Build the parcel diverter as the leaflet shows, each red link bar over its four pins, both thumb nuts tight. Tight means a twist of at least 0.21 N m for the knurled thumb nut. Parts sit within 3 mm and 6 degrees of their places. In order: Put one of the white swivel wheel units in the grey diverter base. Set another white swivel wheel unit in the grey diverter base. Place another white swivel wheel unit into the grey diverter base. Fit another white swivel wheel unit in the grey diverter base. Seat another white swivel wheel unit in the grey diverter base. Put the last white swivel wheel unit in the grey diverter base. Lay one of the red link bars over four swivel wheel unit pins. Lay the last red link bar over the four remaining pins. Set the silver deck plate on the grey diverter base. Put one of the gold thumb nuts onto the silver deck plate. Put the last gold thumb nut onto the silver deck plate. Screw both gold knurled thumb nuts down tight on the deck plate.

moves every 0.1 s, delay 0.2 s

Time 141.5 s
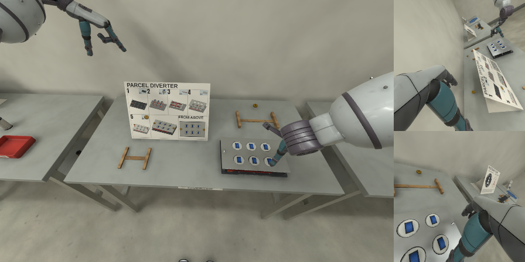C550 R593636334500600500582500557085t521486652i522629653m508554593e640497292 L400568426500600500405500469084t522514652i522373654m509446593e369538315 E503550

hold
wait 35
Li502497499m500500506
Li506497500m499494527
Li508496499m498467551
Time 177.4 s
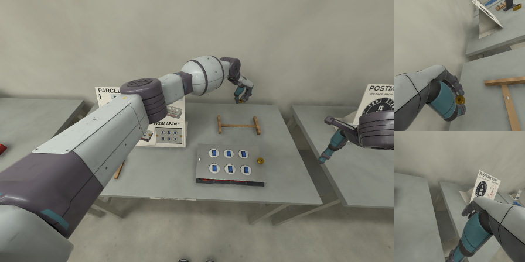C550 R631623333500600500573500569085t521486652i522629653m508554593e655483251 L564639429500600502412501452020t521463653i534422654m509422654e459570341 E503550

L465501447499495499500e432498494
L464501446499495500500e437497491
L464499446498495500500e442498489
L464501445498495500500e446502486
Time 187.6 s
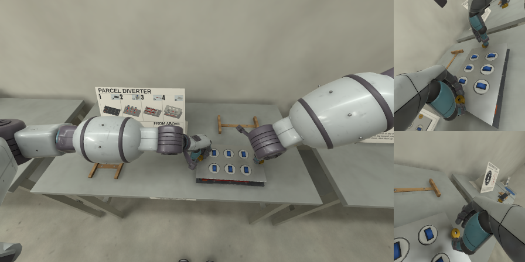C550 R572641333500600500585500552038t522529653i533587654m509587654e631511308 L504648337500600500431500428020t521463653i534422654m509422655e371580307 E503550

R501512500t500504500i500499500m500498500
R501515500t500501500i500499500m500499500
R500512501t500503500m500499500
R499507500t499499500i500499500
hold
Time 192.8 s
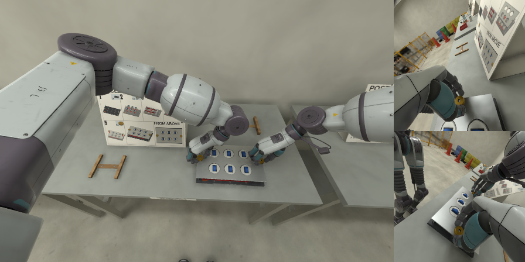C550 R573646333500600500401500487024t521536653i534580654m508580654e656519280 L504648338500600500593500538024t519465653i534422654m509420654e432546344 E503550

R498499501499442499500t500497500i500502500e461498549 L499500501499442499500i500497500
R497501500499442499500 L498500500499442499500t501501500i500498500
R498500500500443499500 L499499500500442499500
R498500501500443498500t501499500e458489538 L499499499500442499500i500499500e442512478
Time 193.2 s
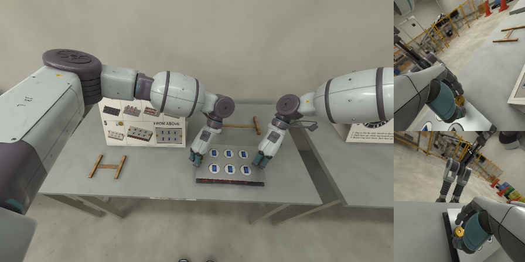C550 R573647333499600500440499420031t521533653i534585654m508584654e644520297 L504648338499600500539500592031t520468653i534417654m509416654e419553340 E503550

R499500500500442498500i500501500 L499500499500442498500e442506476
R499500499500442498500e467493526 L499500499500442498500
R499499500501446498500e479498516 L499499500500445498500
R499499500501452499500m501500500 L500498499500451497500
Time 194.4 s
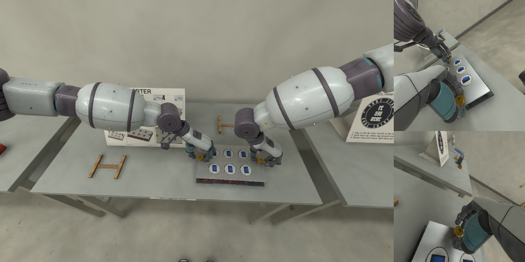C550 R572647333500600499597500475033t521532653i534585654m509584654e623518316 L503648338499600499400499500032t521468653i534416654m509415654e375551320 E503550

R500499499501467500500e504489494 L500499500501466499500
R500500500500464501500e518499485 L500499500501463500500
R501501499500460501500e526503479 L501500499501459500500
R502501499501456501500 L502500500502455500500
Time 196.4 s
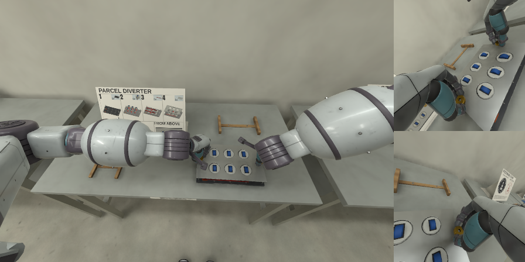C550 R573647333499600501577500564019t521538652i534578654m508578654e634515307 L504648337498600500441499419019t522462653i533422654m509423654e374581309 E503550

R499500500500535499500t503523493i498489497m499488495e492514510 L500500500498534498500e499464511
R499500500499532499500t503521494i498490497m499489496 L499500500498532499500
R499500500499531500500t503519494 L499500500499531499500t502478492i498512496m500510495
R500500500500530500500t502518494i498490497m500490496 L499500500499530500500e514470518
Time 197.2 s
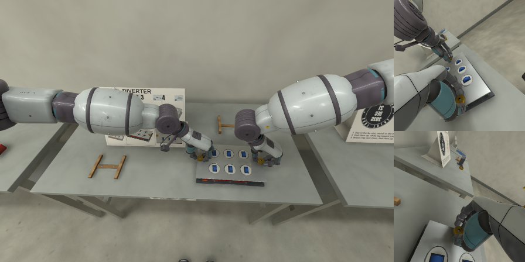C550 R572647333500600501595500468019t522538653i534578654m509577654e628525313 L503648337500600501400500507019t522461652i534421654m508423653e374554318 E503550

R500500500500540500500t501519494i498490497 L499500500499540500500
R500500500500545501500 L499500500499546501500e535510521
R501501499500550501500e514499488 L500500500500552501500t502477493
R501500499500554501500e514490486 L500500500500556502500
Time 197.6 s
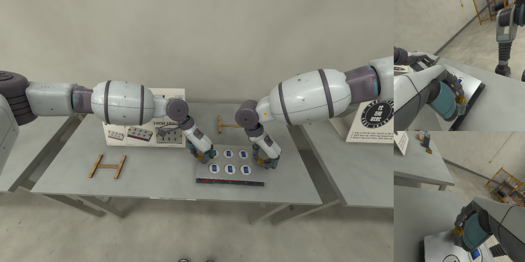C550 R572647334501600501567500425019t522538653i534578654m509577654e629526313 L504648338501600501416500554019t521461652i534421654m508423654e383557324 E503550

R501500499500556501500t501521493m500491497e518489481 L499499500500557502500t503476492i498514496m500513495
R501500499500557501500t502522493e523490476 L499500500501557502500
R501500499500557501500e526489471 L499500500501557502500t503477492i498513496m500512495e554491520
R501500498500557501500m499490496e526486468 L499500500501557502500t504478493
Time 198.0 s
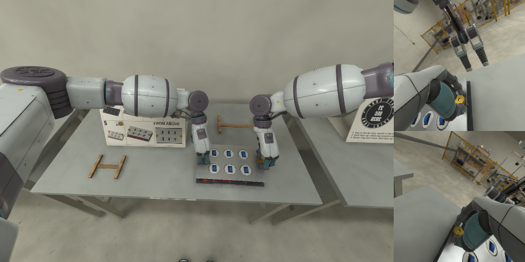C550 R572647333501600501497501400019t521537653i534578654m509577654e635524307 L504648338501600500478501597019t520462652i534422654m508423654e402558334 E503550

R501500498500557501500 L499500500501557502500t504479493i498511496m500511495
R501500498501557501500 L499500500501557501500e540484511
R501500498501557501500 L498500500501557501500t504480494
R501500498502550501500t501511497i499495498m500495498 L499500501501550501500t502489497i499505499m500505498e526480506
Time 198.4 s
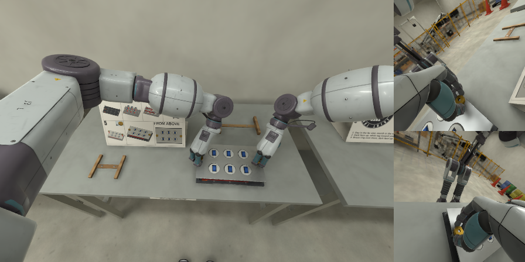C550 R572647334501600499425501434019t521538653i533578654m509577654e645519295 L504648337501600499556500583019t520462652i534422654m508423654e421555341 E503550

R501500498501538501500t501500500i500499500m500499500 L499500501501538501500t500499500i500499501m500500501
R500500499t501499500i500501500m500499500 Lt500499499i500499500m500499500
R500501499501495501500t501499500m500500499 L498500501501495501500t500499500i500499500m500499500
R500501500501472500500t501499500i500501500m500500499 L499501501501473500500t500499500i500499500m500498500
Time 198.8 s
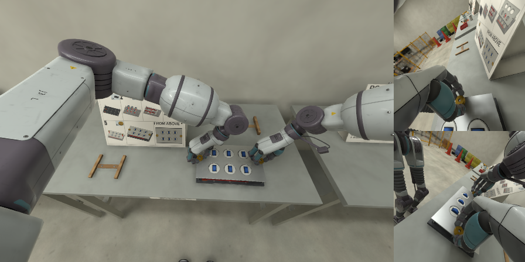C550 R573647334500600499400500499021t520537653i534579654m509579654e655516280 L504648338500600499596500527021t520464653i534422654m508423654e432548344 E503550

R500501500500455500500m500501500 L500501501501455500500i500498500e481516496
R499500501500446500500t500496500i500504500m500503500 L499501501500445499500t501501499i500496500m500496500
R498500501500443499500t500497500m500503500 L499500501500442499500i500497500e465516491
R497500500499442499500e461499549 L499501500500441499500
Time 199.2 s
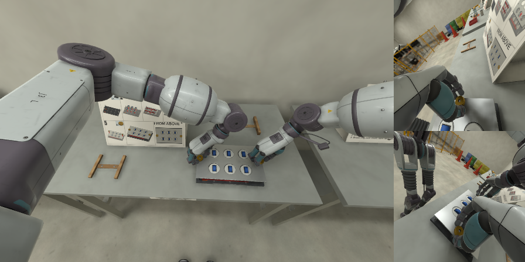C550 R573647333500600500405500470024t521536653i534580655m508580654e653519284 L504648338499600500585500553025t519466653i534421654m508421654e429551343 E503550

R497500500499442499500t500499500m500502500 L500499500500441499500t501501500m500498500e453511486
R498501500499442499500 L499501499499441498500t501501501i500499500
R499500501500442498500i500501500 L500499500500441498500m501499500e444507478
R498499501500442498500t501499500e459488532 L499500499500441498500t501501501i500498500m501499500
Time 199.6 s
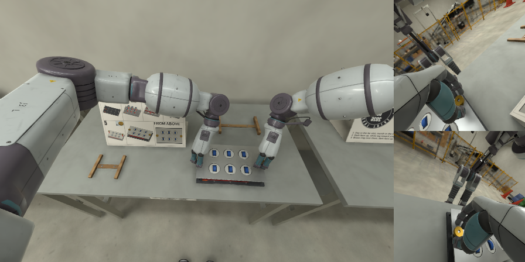C550 R573647333498600500457499410031t521533653i534584654m508584654e640519302 L504648337498600501520499598029t520467652i534418654m508417654e414556339 E503550

R498499499500443498500e472498522 L500499499500441498500
R499500499501446498500m501500500e478499517 L500499499500445497500
R500501499501452499500e488503510 L501499499500451497500
R500500500501457499500e493503506 L501499500500456497500
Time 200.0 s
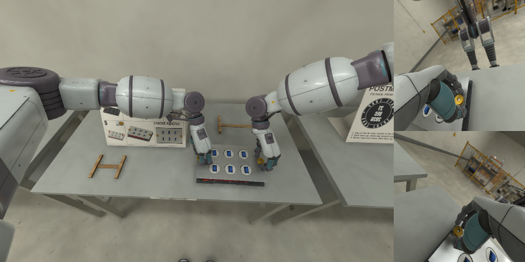C550 R573647333499600499537500407032t521532653i534584654m508585654e626517314 L504648338497600501442498581032t521468653i534416654m509415654e394558330 E503550

R500499501501463499500 L501498500500461498500e475480486
R500501500501467499500e496499503 L501499499500466498500
R499500500501471499500e505506498 L501498499500470498500
R499501499501472500500e507506497 L501500498500471498500e484504488
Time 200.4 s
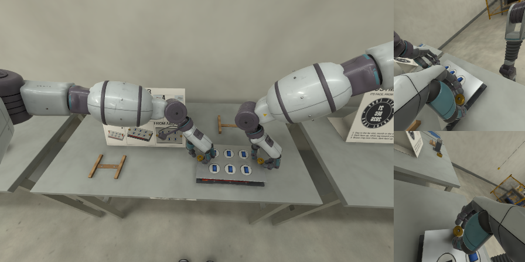C550 R572647333499600499584500446033t521531653i534585654m509584654e622517317 L503648338498600500405498532033t521469653i534415654m509415654e380553323 E503550

R500500500501471500500 L502498499500471498500e479527480
R500500499501470500500e500492498 L501499498500469498500e478547474
R499499499501469500500e510501492 L500499499501468499500
R499500499501468500500e517506489 L500500499501467499500e490542480
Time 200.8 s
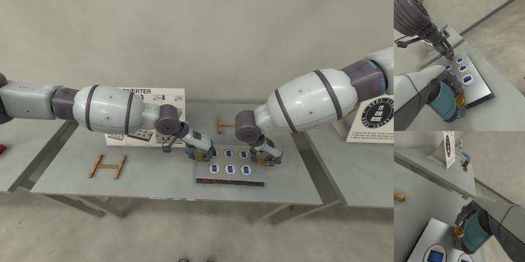C550 R572647333499600499599500485033t521531653i534585654m509584654e623517316 L503648337498600499400498491033t521469653i534415654m509415654e373553318 E503550

R502500499501464500500 L502498500501463499500
R502501499500460500500e513490487 L502499499501459499500
R501500499501456500500 L502499500502455499500
R500500499501450501500 L502500500502449500500e528544504
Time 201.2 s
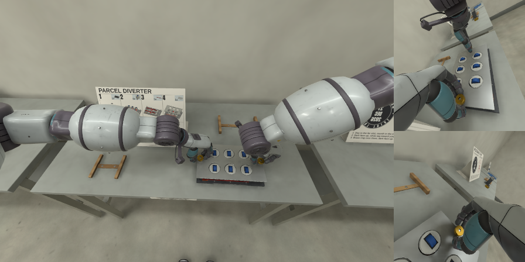C550 R572647333500600499595500532033t521531653i534585654m509584654e627517313 L503648337499600499416498446033t521469653i534415654m509415654e370571310 E503550

R501499499500450501500t500501500i500498500m500498500e530484466 L502500499501449500500t501497500i500501500m500502500
R502499499500459501500t500503500i500496500m500495500e536496461 L503498499501459500500t501495500i500505500m500505500
R502501498500473501500i500496500 L502500499501472501500t500495500i500508500
R501499499501487501500t500503500i500496500m500495500e517502481 L501499500502486501500t500496500i500503500m500505500
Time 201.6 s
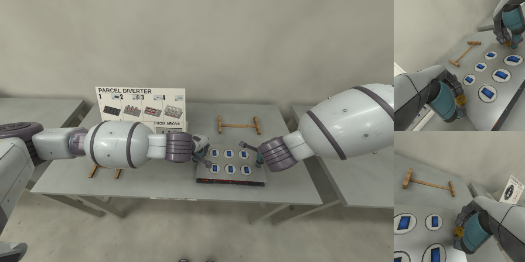C550 R573647333501600499554500584032t521532653i534584654m509584654e636510304 L504648337500600499468499405032t521468653i534416654m509416654e379587310 E503550

R499500500t500503500i500495500m500501500 L500501500501495501500t500501500i500504500m500504500
Ri500501500 Lt502490497i499503499m500503498
R499501500500500501500t500503501i500501500 Lt503477493i498509497m500508496
Rt501507498i499494498m499494498 L500500500t504467488i498513495m499512494
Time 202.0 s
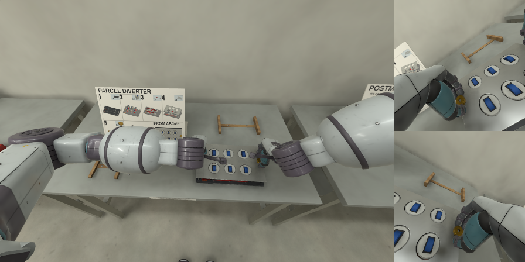C550 R572647333501600500532500595024t522535653i534580655m509580655e642511296 L504648337500600500493500400024t521465654i534421654m509422655e386594312 E503550

Rt502518495i498488497m499488496 Li498514495
R500500500500504500500t501514496i499490498m499490497 L500500501500504500500t503469489i498515495m499512495
R500499500500513500500t501516495i499490497m500491497 L500500501500513500500t503470489
R500500500500526500500t501519494i498489497m500490497 L500500501500526499500t503471490i498514496m500511496e474477494
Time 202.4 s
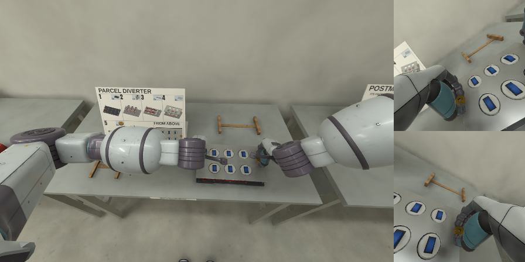C550 R572647333500600500532500595020t522538653i534579654m509579654e643511296 L504648337499600500493500400019t522462652i534422654m508423653e386594312 E503550

R499500500500542500500t502521493i498489496m499489496 L499500501499542499500t503472490i497513496m500510496
R499500500500550500500t501518494i498490497m499491496 L499500501499551499500t504474491i498512496e461457491
R498500500499549499500t501519494i498489497m499490496 L499500501499550499500t504476492i498511496m500509496
R499500500499545499500t501521493i498488496 L499500500499545498500t503477493i498511497m500509497e481458501
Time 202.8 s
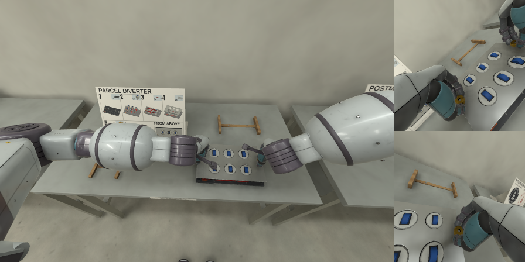C550 R573647333499600500563500578020t522538653i534578654m509578654e639516302 L504648337499600500459500409019t520462653i534422654m508423653e378586311 E503550

R499500500499540500500t501522493m500489496 L499500500499540498500m500508497
R499500500499535500500t501521493 L499500500499535498500t503478493
R499500499499532500500 L500500500498532499500
R499500499499530500500e497511504 L500500500498531499500t503480494i498511497
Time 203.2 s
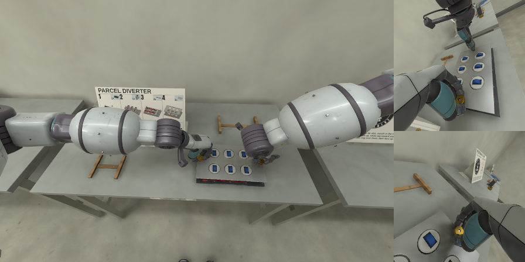C550 R573647333499600501597500523019t522538652i534578654m509578654e632523310 L504648337499600501412499452019t521462653i534421654m509423654e370569311 E503550

R500500499499530500500 L500500501499530500500e515467519
R500500499500529500500t501519494m499490496e496502504 L500500501499529500500
R500500499500529500500e492493506 L500500500499529500500e517488515
R499499500500530500500 L499500500499530500500e517497513
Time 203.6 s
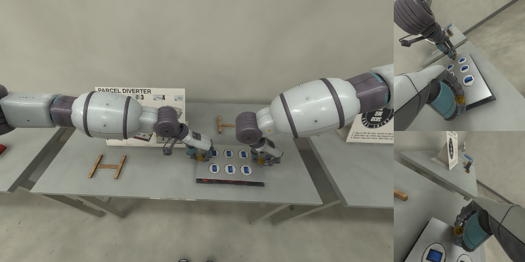C550 R572647333500600500598500479019t522538652i534578654m509578654e630527312 L504648337500600501400500495020t521462653i534421654m509422654e373556317 E503550

R499500500499534500500 L500500500499535500500
R500500499499539501500 L500500500499539500500
R500500499500544501500t501521493e508498493 L500500500499544501500e533511519
R500500499500550501500 L500500500500550501500
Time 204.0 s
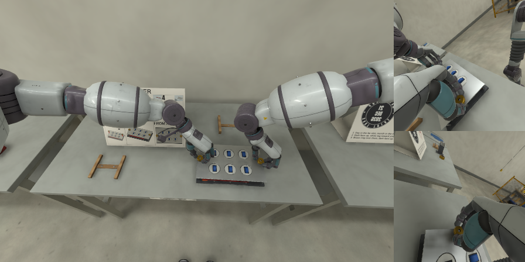C550 R572647333501600500579500439019t522538653i534578654m509578654e629527313 L504648337500600501408500539020t521462653i534421655m509422654e380554322 E503550

R500500499500554501500e515492486 L500500500500555501500e552501527
R501500499500557501500e520492480 L500500500500557501500t503481494m500508497
R501499499500557501500t500523493i498489497e522488476 L500500500500558502500
R501500499500557501500e525487472 L500500499501558502500
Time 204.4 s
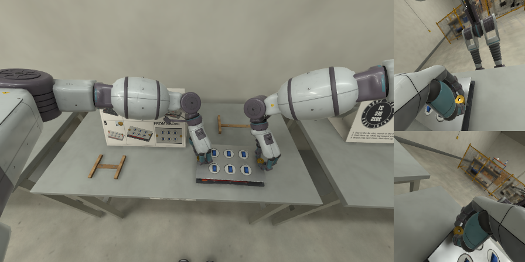C550 R573647333501600500521500402019t522537653i534577654m509577654e633526309 L504648337501600500454500589020t520462653i534421654m509422654e395558331 E503550

R501500499500557501500e528488467 L500500499501557502500
R500500499501557501500t501522493i498490497e530488462 L499500499501557502500
R501500499501557501500e529487460 L499500500501557502500
R501500499501557501500t502520493i498491497m500492497 L499500500501557501500e536483508
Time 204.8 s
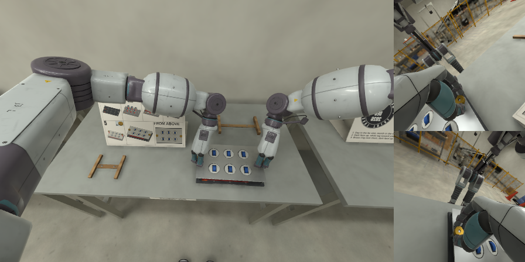C550 R573647333501600499443500418019t521537653i534576654m509577654e642521299 L504648337502600500534500594020t520462653i533422654m509422654e416555339 E503550

R501500499502552501500t501512496i499495498m500495498 L499500500501552501500t502488497i499506498m500505498
R501499499502541501500t501502500i500499500m500498500 L499500500501541501500t500498500i500501500m500501500
R501500499501523501500t501499501i500499500m500499500 L499500500501523501500t501500500i500499500m500499500
R500500500501500501500t501499500i500501500m500499499 L499500500501499500500t500500499i500499500e502497501
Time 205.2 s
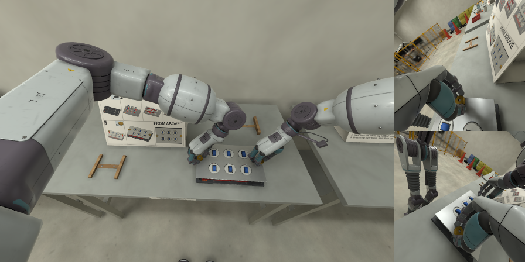C550 R573647333501600499401500483020t520537652i534577654m509579654e652516284 L504648338501600499591500541020t520463653i533422654m509422654e430549343 E503550

R500501501501477500500t501499500m500500499 L499501501501477500500t500499499i500499500m500498500e494506499
R500501501501458500500i500501500 L500501501500459500500t500499499i500498500m500498500
R500500501500447500500t500496500i500504500m500504500 L500500502500447500500t501502500i500495500m500496500e474518494
R499501501500443499500i500504500 L499500501499442499500t501503500m500496500
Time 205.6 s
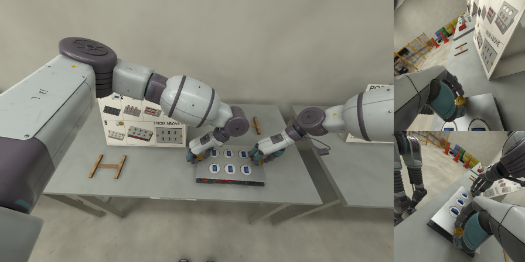C550 R573647333500600500401500490024t520535653i534578654m509580654e654516282 L504648337500600500594500535024t519466653i534421654m509421654e432548344 E503550

R498500501500442499500t500498500m500503500e462499548 L498500501499441499500t501503500e459514490
R497500501499442499500i500502500 L498500500499442499500
R498500501499443499500t501500500 L499499500500442499500i500499500e449510483
R499499501500442498500i500501500 L500499499500441499500e445508479
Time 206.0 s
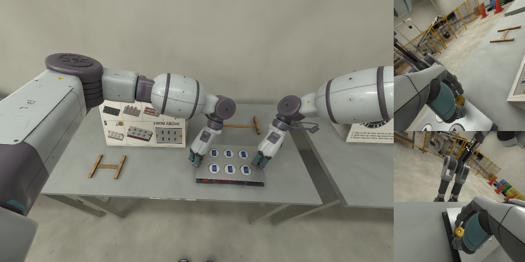C550 R573647333499600501436500423031t520531653i534583655m509584654e643518297 L504648337499600501543500590031t520468653i534416654m509416654e420555340 E503550

R499499500500442498500i500501500e461491531 L500499500500441498500e443504476
R499501499500442498500e472500523 L499500499499442498500e443502473
R499501499500445499500e482505515 L499499499499444497500
R499500500501451499500e490506509 L500498499500450497500
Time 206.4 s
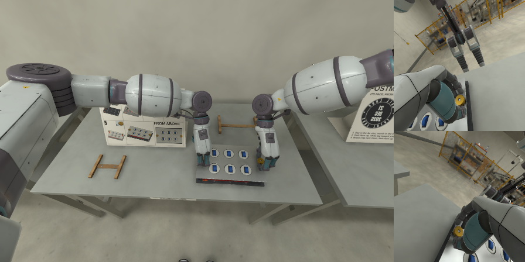C550 R573647333499600500513500401032t521532653i534584655m509584654e627515312 L504648338498600501463498593032t521469652i534415654m509416654e400557333 E503550

R500500500501456499500e492503507 L501499499500455498500
R500501500501461499500e499507503 L501499499500460498500e475481486
R500500500501466499500e501505500 L501499500500466498500
R500500500501470499500 L500498500500470498500
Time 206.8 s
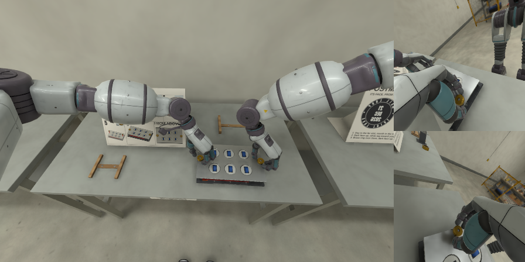C550 R573647333499600499575500433032t521532653i534584655m509584654e623517317 L503648337498600500411498546032t521469653i534415654m509416654e382554324 E503550

R500500500501472500500 L500500499500472498500e486499490
R499500500501472500500e502498499 L500499499500471499500e481521484
R499500499501470500500e511506493 L501499498500470499500e478544477
R500500499501469500500e511504493 L501499499501469499500e481549475
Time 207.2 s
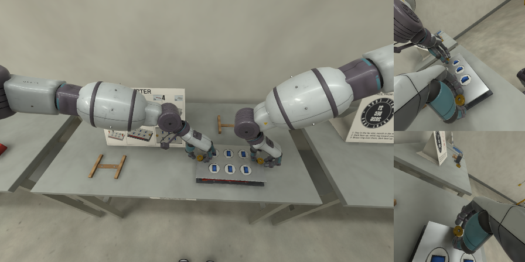C550 R572647333499600499596500472032t521532653i534584655m509584654e622517317 L503648338499600500400499503032t521469653i534415654m509416654e376548321 E503550

R501500499501469500500 L501499500501468499500
R500499500501466500500 L501499500501465499500
R500500500501462500500e508487490 L501499500501461499500
R501500499501458500500 L501500500501457500500
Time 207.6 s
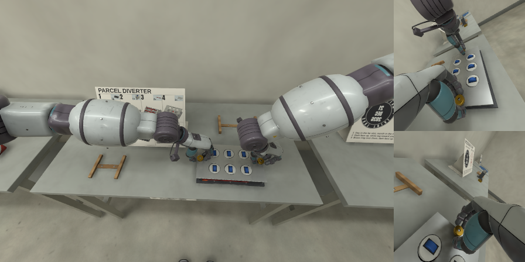C550 R572647333500600499599500516032t521532653i534584655m509584654e626517314 L503648337499600499408499461032t521469653i534415654m509416654e370565312 E503550

R501500499500452500500 L502499500501451500500e524544501
R502500499500448501500t500501500i500499500m500499500e525482470 L502499500502447500500i500501500
R502500498500456501500t500504500i500495500m500496500e537494462 L502500500502455500500t501496500i500504500m500504500
R502500498501468501500e536503464 L502500499501467501500t501493501
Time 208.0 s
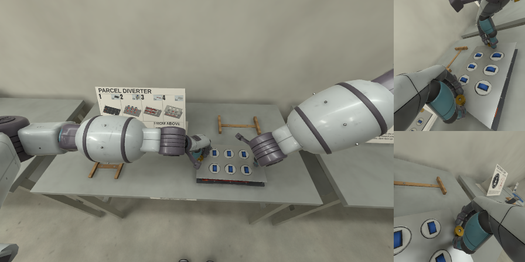C550 R573647333501600499573500569032t521532653i534584655m509584654e630511309 L504648337500600498446498416032t521469653i534415654m509416654e374581309 E503550

R501500499501483501500t500504500i500495500m500496500 L501500500501482502500t501497500i500504500m500504500
Rt500503500i499500500m500496500 Lt500502500i500504500m500504500
Rt500503500m500496500 Li500504500m500499500
Rt501504499i499495499m500498499 Lt501487497i499504498m500504498
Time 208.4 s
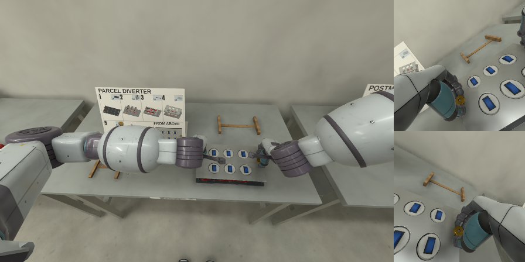C550 R572647333501600500532500595024t521536653i534581655m509580654e640509298 L503648337500600500492500400024t521464653i534420654m509420654e385593312 E503550

R500500500500502501500t502516495i499489497m500493497 L500500499500501500500t503475493i498509497m499509496
R499500500500510501500t503527490i499484495m499488494 L500500499500510500500t502482496i499506498m500506498
R499500501500522500500t503528490i498484495m499487494 L499500501500522500500t502483496i499508498m500506498
R498500502500537500500t503522493i498486496m500489496 L499500501500537500500t502480494i499510497m500508497e467468493
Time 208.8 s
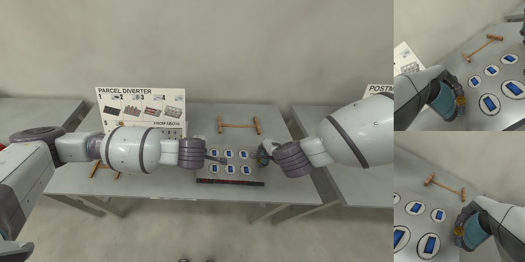C550 R573647333500600500533500594021t521538653i533580655m509579654e641509297 L504648337500600500492500400020t521463652i533422654m509422653e386593313 E503550

R498499502500549500500t503521493i498487496 L499501501499549499500t502476492i498512496m499509496
R498500501500550500500t504523492 L499500501499550499500t502475491i498513496m499510496e467456494
R498500501499546499500t505524492m499488495 L499500500499546499500t503473490i498514495m500511495
R499500501499542499500t505522493m499489495 L500500501499542499500t503472490i498515495m500512495
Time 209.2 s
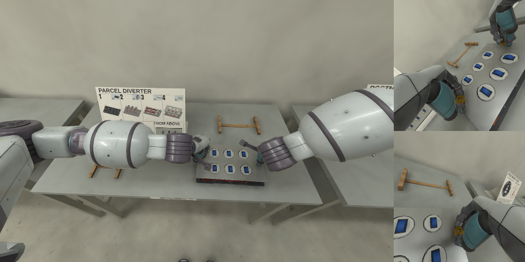C550 R573647333499600500572501569019t520539652i534578654m509578654e636515305 L504648337498600501447499415019t521462653i534422654m508422653e375582310 E503550

R499500501499537499500t505521494i497489497m499489496 L500500501498537498500e496461509
R499499501499532500500t505520494m500490496 L500500500498532498500t502473490i498514495
R499500501499530500500e498511504 L500500500498530499500t502474491m500511496
R499500500500530500500t503519494 L500500500499529500500e514466519
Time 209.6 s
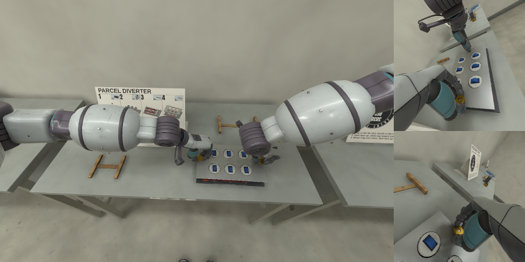C550 R572647333500600500599500516019t520539652i534578655m509578654e629522312 L504648337499600501408499460019t522461652i534422654m509422653e370566312 E503550

R500500500500530500500t503518494m499491496 L500500500499529500500t503475492i498513496m500511496
R500500501500529500500t503518495m499491497 L499500500499528500500e516486514
R499500501499529500500i499489497 L499500500499528500500t503476492i498512496m499510496e516494513
R500500500499531501500e500500500 L500500500499532500500t502477492
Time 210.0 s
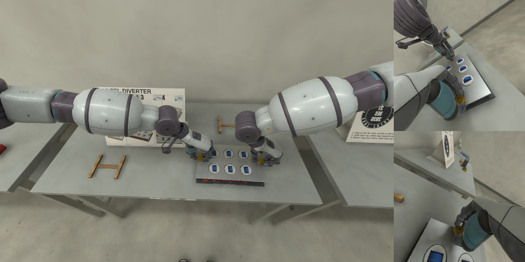C550 R572647333500600501596500473019t521538653i534579655m509578654e629526313 L503648337500600501400500501019t521461652i534422654m509422653e374553318 E503550

R500500500500536501500e500494499 L500500500499537501500t502479493
R500500500500541500500t502517495i498490497m500493497 L500500500499541501500i497512496m500510496
R500500500499547500500t502516495e508498492 L500500500500547501500e537510521
R501500500499553501500t502515495i498491497e515498487 L500500500500553501500
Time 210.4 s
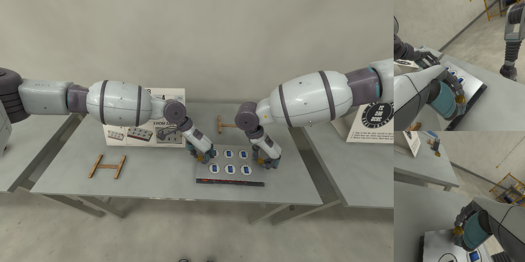C550 R572647333500600501575501433019t522538653i535578655m509578654e629526313 L504648337500600500411500545019t521461652i534421654m508422653e381553323 E503550

R501500500500556501500e518493483 L500500500500557501500e554501526
R501500499500557501500e523493477 L500500500500557501500e556497525
R501499499500557501500t503521494i498490497m499493497e524488474 L500500500500557502500t502477492
R501500499500557501500t503523493i498489497m499491497e527488469 L500500499501557502500
